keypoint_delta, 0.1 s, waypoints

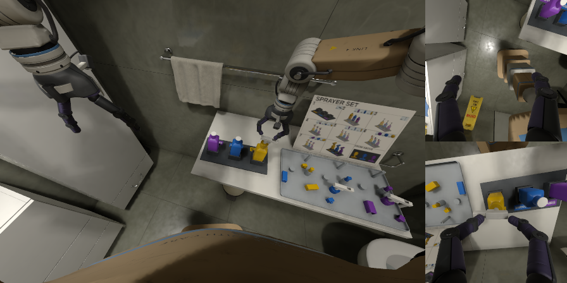R 237 456 385, 0 100 0, -90 0 43, 44, tips 0 -30 146, 0 30 147. L -268 260 242, 0 100 0, 100 0 3, 126, tips 0 75 146, 0 -74 147. Base. Camera 685, 0 79 61, 100 0 0

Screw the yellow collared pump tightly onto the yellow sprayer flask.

R500500500510500530489500468t500500500i500500500 L500500500500500500500500500 B500500499
